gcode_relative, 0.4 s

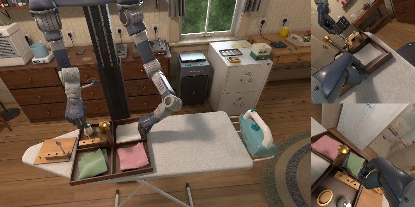R 491 -47 1032, 0 0 -100, 100 9 0, 0, tips 15 39 124, 23 51 125, 6 53 125, -10 43 56, -22 42 51. L 446 233 906, 0 -14 -99, 1 99 -14, 1, tips 15 -40 124, 20 -55 126, 4 -55 125, -14 -54 122, -28 -51 108. Base. Camera 1123 263 1649, -77 3 -64, 8 100 -5

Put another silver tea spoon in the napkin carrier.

T1 G91 G1 X-0.5 Y4.6 Z-1.4
T2 G91 G1 X0.0 Y0.0 Z0.0 A0.0 B0.0 C0.0 S0.0
